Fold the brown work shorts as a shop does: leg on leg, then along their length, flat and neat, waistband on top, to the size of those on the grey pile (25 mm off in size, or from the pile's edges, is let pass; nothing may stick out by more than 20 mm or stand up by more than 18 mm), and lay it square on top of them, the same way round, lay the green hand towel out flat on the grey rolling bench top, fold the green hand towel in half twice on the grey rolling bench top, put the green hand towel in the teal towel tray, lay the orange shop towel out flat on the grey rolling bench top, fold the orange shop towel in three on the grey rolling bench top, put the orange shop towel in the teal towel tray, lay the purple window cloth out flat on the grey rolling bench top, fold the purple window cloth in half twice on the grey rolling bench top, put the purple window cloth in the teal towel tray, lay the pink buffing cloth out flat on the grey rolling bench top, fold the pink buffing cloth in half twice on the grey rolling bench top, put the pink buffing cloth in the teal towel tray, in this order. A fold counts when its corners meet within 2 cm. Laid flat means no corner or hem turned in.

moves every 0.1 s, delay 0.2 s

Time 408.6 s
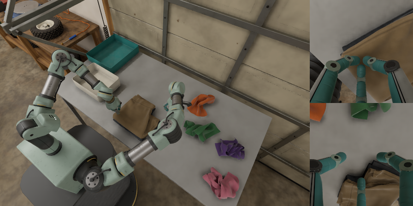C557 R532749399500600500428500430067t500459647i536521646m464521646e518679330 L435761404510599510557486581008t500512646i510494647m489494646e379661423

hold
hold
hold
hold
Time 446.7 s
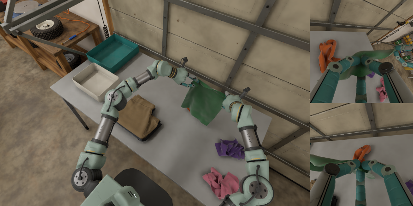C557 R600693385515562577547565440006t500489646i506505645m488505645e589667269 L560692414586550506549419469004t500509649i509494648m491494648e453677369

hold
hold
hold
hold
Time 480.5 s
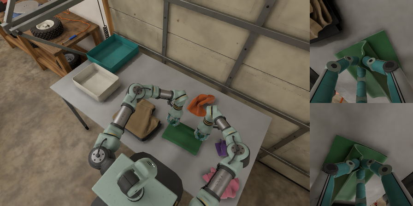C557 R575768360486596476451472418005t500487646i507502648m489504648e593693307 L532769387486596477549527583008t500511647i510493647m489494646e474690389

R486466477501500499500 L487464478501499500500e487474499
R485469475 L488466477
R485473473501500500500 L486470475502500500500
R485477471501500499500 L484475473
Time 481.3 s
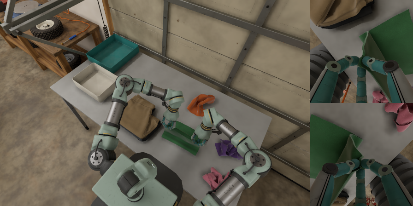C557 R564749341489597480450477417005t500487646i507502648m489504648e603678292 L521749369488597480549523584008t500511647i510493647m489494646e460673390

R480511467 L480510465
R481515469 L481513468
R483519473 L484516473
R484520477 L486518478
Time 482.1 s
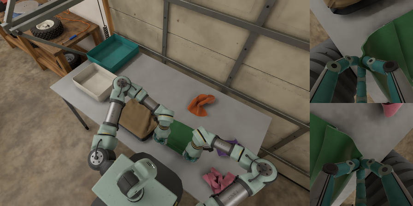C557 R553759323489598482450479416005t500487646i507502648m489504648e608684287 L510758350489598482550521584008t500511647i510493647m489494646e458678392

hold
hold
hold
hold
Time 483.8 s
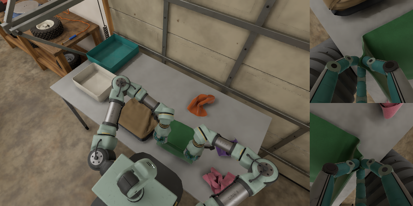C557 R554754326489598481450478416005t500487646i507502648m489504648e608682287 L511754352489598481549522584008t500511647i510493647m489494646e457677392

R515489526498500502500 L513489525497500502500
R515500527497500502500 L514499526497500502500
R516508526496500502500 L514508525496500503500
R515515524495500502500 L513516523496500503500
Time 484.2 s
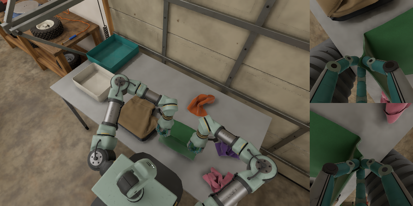C557 R559749334487597479450475417005t500487646i507502648m489504648e606678289 L515749361487597478549525583008t500511647i510493647m489494646e456674391

R516518522495500502500 L513520521496500503500
R514520520496500503500 L512521521496500502500
R512522518496500503500 L512522520496500502500
R511523518496500503500 L512523520495500503500
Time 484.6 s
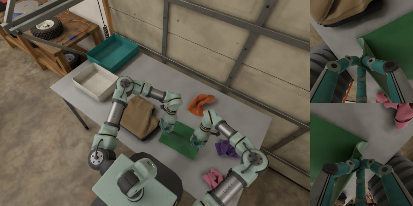C557 R566755345484595472451467419005t500487646i507502648m489504648e601683297 L521756371484595472548532581008t500511647i510493647m489494646e463679391

R511524517495500503500 L512524520495500503500
R511523517495500503500 L511523518495500503500
R511521515496500502500 L509521516496500503500
R509517511497500501500 L507516511497500502500
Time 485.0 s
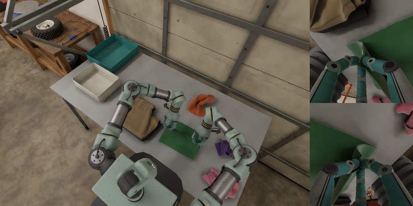C557 R569763351480592467453461421005t500487646i507502648m489504648e597688303 L525763377481592466547539579008t500511646i510493647m489494646e468685391

R506512507498500501500 L506512507498500501500
L503506503499500501500
hold
R500499498
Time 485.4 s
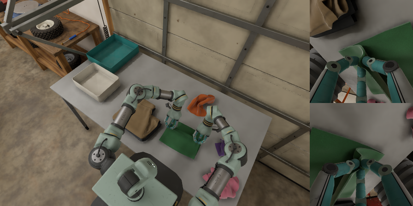C557 R572770355478590463454457423005t500487646i507502648m489504648e591694309 L528770381478590462546544577007t500511646i510493647m489494646e475691389

hold
hold
R501501500 L501500501
R503502503499500500500 L503502504
R504505506 L505504507499500501500
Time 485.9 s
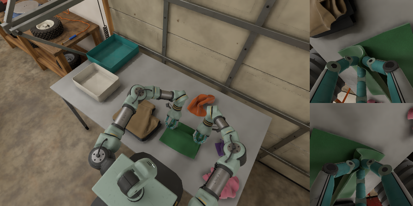C557 R572770355478590463454457423005t500487646i507502648m489504648e591695310 L528770382478590462546544577007t500511646i510493647m489494646e476692389

R505507509498499501500 L507506509
R506510510498499501500 L508509510498500501500
R506510511498500501500 L508511510
R506510510500500500500 L506511510
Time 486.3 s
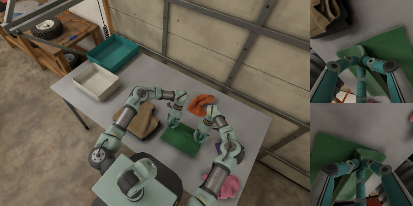C557 R574772358477589461455455423005t500487646i507502648m489504648e585699314 L530772385477589461545545577007t500511646i510493647m489494646e481695387

R506508509501500499500 L504510509502501499500
R505507506502500498500 L503507507
R504505503502500498500 L503505504503500499500
L501503502
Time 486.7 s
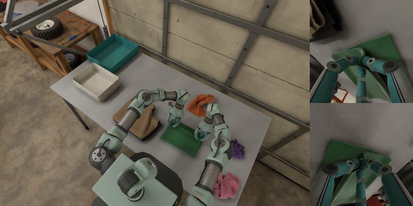C557 R576776362477589460455454424005t500487646i507502648m489504648e580703318 L532776389477589460545546576007t500511646i510493647m489494646e485698385

L500501500
R500499497
hold
hold
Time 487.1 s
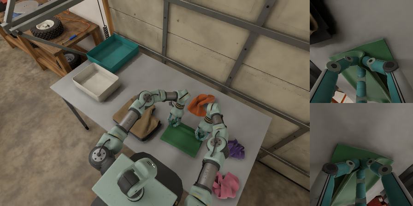C557 R578777364478590462454456423005t500487646i507502648m489504648e577705319 L534778390478590463546544577007t500511646i510493647m489494646e486700384

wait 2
L499498498
L498498497
hold
L498498498
hold
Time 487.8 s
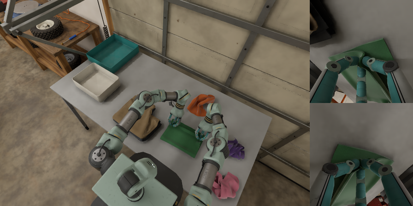C557 R578778364478590462454456423005t500487646i507502648m489504648e577705319 L533778390478590463546544577007t500511646i510493647m489494646e486699385

hold
R499499496502500499500t500507497i488495493m514494493 L499499499501500499500t500493496i489508493m510505494
R498499495503500499500t500501499i497500496m505499496 L499499499503500498500t500500498i497503496m503501497
R498498494505500498500t500494500i508506498m496504498 L499498499505500497500t500508500i506498499m495497500
R497497494506500497500t500492501i511508499m492506499 L500497499506500497500t500510500i508497499m493495500
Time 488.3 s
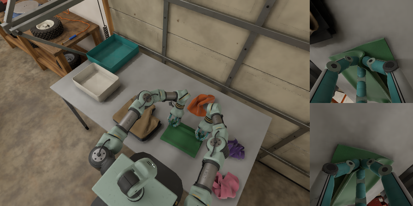C557 R578778364478590463454457422005t500487646i507502648m489504648e579704318 L533778390478590463546543578008t500511646i510493647m489494646e485699385

R498497495506500497500t500491501i511508500m492506499 L500497499505500497500t500510501i509496500m492495501
R497497496505500498500t500496500i507505501m494504500 L500497499504500497500t500505501i506497501m495497501
Rm498502500 Lt500501500i502499500
Ri500500501
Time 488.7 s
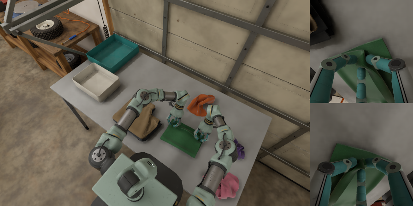C557 R577777363482593469453464420025t500479647i517510646m483510646e587700313 L534778391481593469548536580026t500522646i518490646m482490646e481697387

R499498499 L499499499t500499500
Ri499500500m500499500
hold
hold
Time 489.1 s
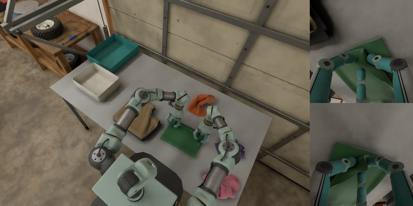C557 R577777363482594470452465419027t500479646i519511647m481511646e587700313 L534777391483594470548534581027t500521647i518489646m481489647e481696387

hold
hold
R499498497
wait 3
R499499498502500498500 L498499498503500499500
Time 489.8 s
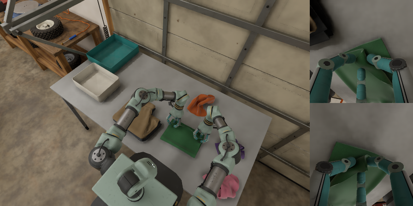C557 R577777363482594470452465419027t500479646i518511647m481510646e588700312 L534777391483594470548534581027t500521647i518489646m481489647e481696387

R499500498505500496500 L498499498506500498500
R499500497508500493500 L497499498510500496500
R500500497510500491500 L496500498512501494500
R499500497512500490500 L495500498514501493500e485489506
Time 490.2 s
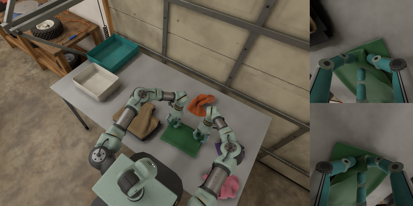C557 R577777363486596475451471418027t500479646i518511647m481510646e590698310 L533778391485596476549528583027t500521647i518489646m481489647e478695388

R500500497514500489500 L495500500516501493500
R500500498515500488500 L495499500517500493500
R501501498514500488500 L496500500517500493500
R504500502510499489500 L498499503515500496500
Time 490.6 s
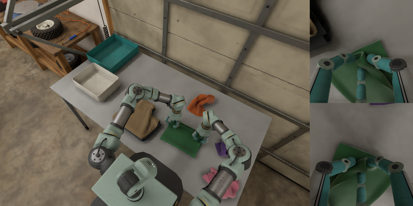C557 R578778363499600491449492414027t500479646i518511647m481510646e597694304 L532778391493600496551508586027t500521647i518489646m481489647e472690390

R508499506505500489500 L501499508512500501500
R512499510501500490500 L504499512510500504500
R514500511500500491500 L506499514508500504500
R515499511500500493500 L505499514506500504500
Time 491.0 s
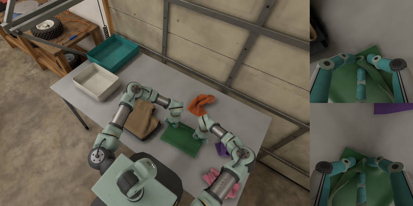C557 R580778365513599500449507414027t500479646i518511647m481510646e597692304 L532778394494599512551493586027t500521647i518489646m481489647e473687389

R514498510500500494500 L503498514505500503500
R513498510 L503498514
R513498510 L503498516m501500500
R512498510 L503499515
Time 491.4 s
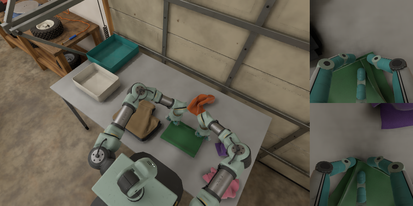C557 R586778369521598500450511414027t500479646i518511647m481510646e593692307 L534778400490598518552489585027t500521647i518489646m481489647e477687388

R512498509 L502499514
R509499508 L502499510
R506499506 L502499508
R503499503
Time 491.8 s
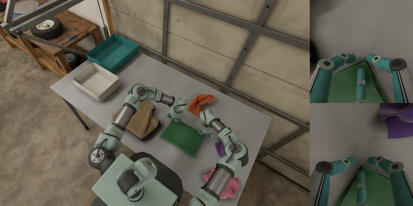C557 R591778373521598500450510414027t500479646i518511647m481510646e592694309 L535778406490598518552489585027t500521647i518489646m482489647e478688388

hold
hold
L499498499
hold
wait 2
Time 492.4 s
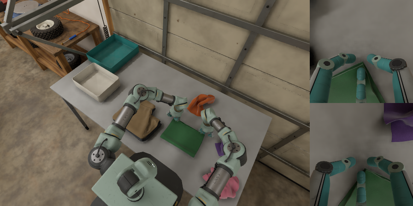C557 R592779374521598500450511414027t500479646i518511647m481510646e591694309 L535778407490598519552489585027t500521647i518489646m482489647e479688388

R495496495500502500500t500491500i508504500m493505500 L500497499500503500500t500508500i507496501m492496500
R490492492501505501500t500487500i512506500m489507500 L500495499499506499500t500513500i512493501m488494500
R483488487501510503500i511506500 L501493499498510499500t500512500m489494500
R478486484502513505500 L500491500497513499500
R472484482502516506500 L501490499496516498500
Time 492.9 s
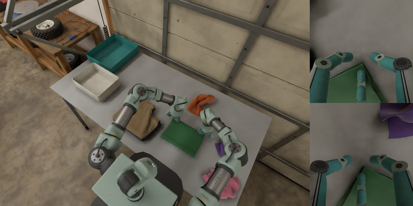C557 R589777372520598500445511417048t500467646i527516647m473516646e592693308 L536777407492598518557490582048t500532647i528484647m473484647e477688388

R468483482502518506500 L500490500496518498500
R466483484502519506500 L500491498496519498500
R466485486502519507500 L500491499496519498500
R468487488502519507500 L500492499495519498500
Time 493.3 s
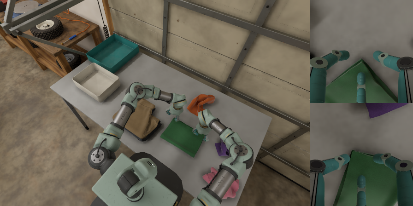C557 R578771366512599499428508431053t500466646i530517647m470517646e595689305 L536774407497599514573492568054t500535647i530483647m470483647e474686389

R468489489501519507500 L501493499495519498500
R470493491501519506500 L500495498496520498500
R470496493502519505500 L500497498496519498500
R469497497502520502500 L499498498497520498500
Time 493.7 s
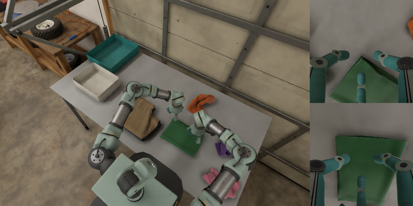C557 R566767362504600499413503451053t500466646i530517647m470517646e597689304 L537772407503600509587493548054t500535647i530482647m470483647e471686390

R467498499502520500500 L499499497498519498500
R464499502502520498500 L499499496499520498500
R463501504502520497500 L498499494499520499500
R460501507501520497500 L499498493499520499500
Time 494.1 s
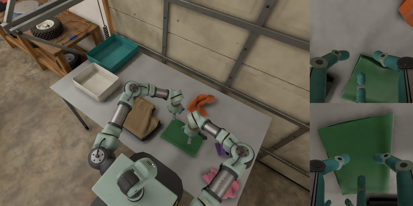C557 R554767362503600501403503475053t500466646i530517647m470517646e594690307 L537772406507600504596492526054t500535647i530482647m470483647e468687391

R459501508501520498500 L499498492500520499500
R459501508502520498500 L499498491500519499500
R461502508502520497500 L499498491499520499500
R462502508502520497500 L499499491499520499500
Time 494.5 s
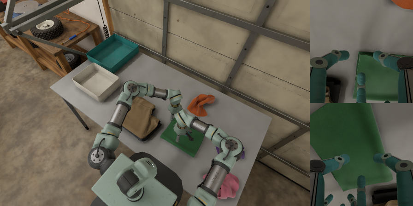C557 R540768365506600501400506500053t500466646i530517647m470517646e584692315 L537772404509600502600491500054t500535647i530482647m470483647e467687391

R463502509502520497500 L499499491499520498500
R465504508502520497500 L499500491499519498500
R469505506502519497500 L500499492499519499500
R474507505502519498500 L500499493499520499500
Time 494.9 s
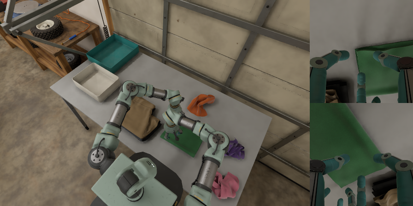C557 R528769368510599502403510522053t500466646i530517647m470517646e575694321 L537772401510599499597490478054t500535647i530482647m470483647e466687392

R480507505502519498500 L500499495499520499500
R486508504502518498500 L499501496499518499500
R492509502501516498500 L499503497500515499500
R497514500501510498500 L498510497500510499500
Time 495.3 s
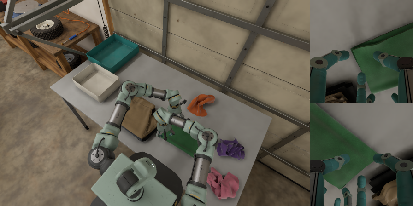C557 R518772371514599500413512548053t500466646i530517647m470517646e562698327 L536773399511599494587488453054t500535647i530482647m470483647e465688392

R499517499 L499515498
R500513498 L499514498
hold
hold
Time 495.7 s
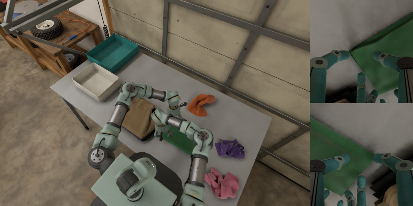C557 R517778371516599500418513555053t500466646i530517647m470517646e560702327 L536778399511599493583487445054t500535647i530482647m470483647e465691392

R500499498
hold
hold
hold
L501498499
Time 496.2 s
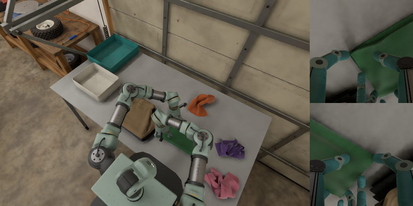C557 R517779371516599500418513555053t500466646i530517647m470517646e560702327 L536778399511599493583487445054t500535647i530482647m470483647e465692392

R501498499
hold
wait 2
R500499500500500501500 L499500499501500501500
R499500501500500502500 L498501500
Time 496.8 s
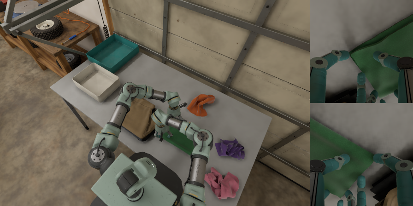C557 R517778371516599500418513555053t500466646i530517647m470517646e560702327 L536778399511599493583487446054t500535647i530482647m470483647e465692392

R497501503499500504500 L497503502501500502500
R496501503499500505500 L496504502502500503500
R496501503499500504500 L495504502
R497500501500500503500 L496502501502500502500
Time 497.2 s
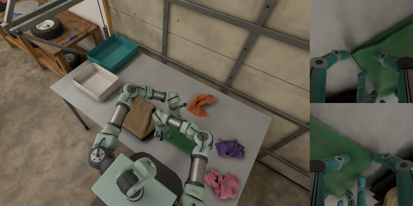C557 R516779372512599499417511555053t500466646i530517647m470517646e560704327 L535779400509599494583489445054t500535647i530482647m470483647e466692392

R499500500500500502500 L497500500
hold
hold
hold
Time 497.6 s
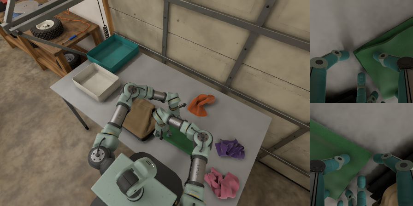C557 R516780373509600498417509555053t500466646i530517647m470517646e560705327 L534780401507600496583492445054t500535647i530482647m470483647e466692392

hold
R500500498 L500500499
R500501498 L500501499
R500502498 L500502498
L500502498
R500501499 L500502498
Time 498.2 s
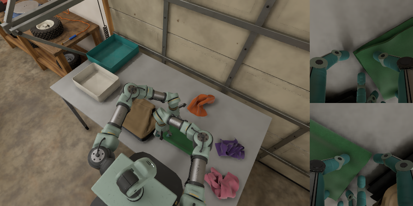C557 R516780373509600498417508555053t500466646i530517647m470517646e560705327 L534781401507600496583491445054t500535647i530482647m470483647e466692392

R501501499 L500502498
R501502498 L500502498
R501502498
Li500500499
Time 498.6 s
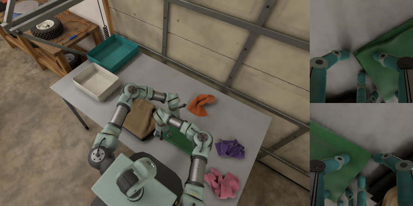C557 R516781373509600498417509555053t500466646i530517647m470517646e560706327 L534782401507600496583491445054t500534647i530482647m470483647e466693392

hold
Rt500499501
hold
Lt500501500
L500501498500500501500
R500501499500500502500 L501501498501500502500
R501501499500500503500 L501501497501500503500
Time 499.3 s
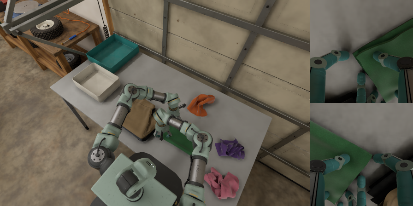C557 R516782373509600498417509555053t500466647i530517647m470517646e560706327 L534782401507600496583491445053t500534646i530482646m470483647e467693392

R501501498501500504500t500499500 L502501497502500504500
R501501498501500504500t500499500 L502501497502500504500
Lt500502501
Lt500503501
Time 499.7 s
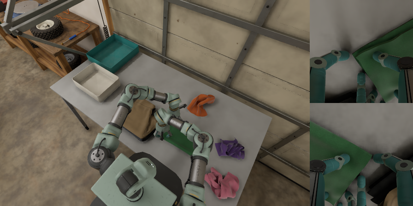C557 R516782373506600498417506555053t500466647i530517647m470517646e562707326 L535782400504600497583495445053t500533646i530482646m470483647e470693391

Rt500498501 L500502498t500504502
hold
Lt500505502
hold
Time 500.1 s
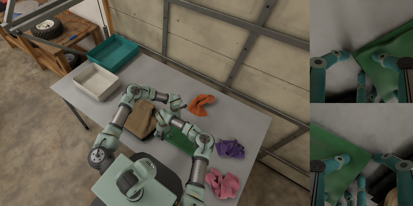C557 R516782373504600498417505555053t500466646i530517647m470517646e562707326 L535782400503600497584496445052t500532646i530482646m470483647e470692391

Lt500506502
hold
Lt500506501
Rt500503500i496498500m503498500 Lt500498501i497502501m504502500
Rt500505500m504498500 L499502498t500495500m504503500
Ri495497500m504498500 L499501498i496502500m505503500
Rt500505500i496497500m504498500 Lt500494500i495503500m505503500
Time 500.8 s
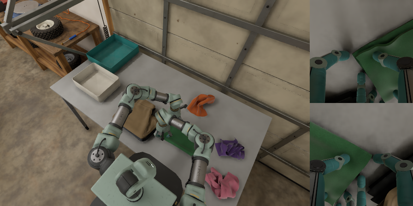C557 R516782373505600498417505555049t500467647i528516647m472516646e562707326 L535782400503600497583496445049t500532647i529483647m472484647e470692391

Rt500505500i496497500m504498500 Lt500495500i495503500m505503500
Rt500505500i495497500m504498500 Lt500495500i495503500m505503500
R499500499t500505500i495498500m504498500 Lt500495500i495503500m505503500
Rt500499500i495498500m504498500 Lt500495500i495503500m505503500
